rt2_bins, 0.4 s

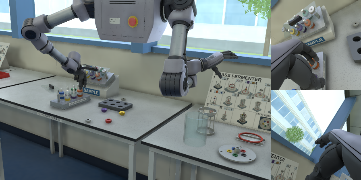R 323 -379 1152, 61 -62 -50, 35 -35 87, 96, tips 15 -12 123, 26 105 124, 5 106 125, -16 106 122, -40 102 103. L 271 485 932, 0 0 -100, -94 -34 0, 46, tips 15 -17 124, 23 -77 126, 5 -77 125, -11 -40 66, -27 -38 59. Base. Camera -1190 -620 1425, 86 43 -27, 45 -89 3

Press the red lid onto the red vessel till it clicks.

0 128 128 128 128 128 128 0 128 128 128 128 128 128 128 128 128 128 128 128 128 128 128 94 67 111 129 129 68 134 128 128 128 128 128 128 128 128 128 128 128 128 128 128 128 128 128 128
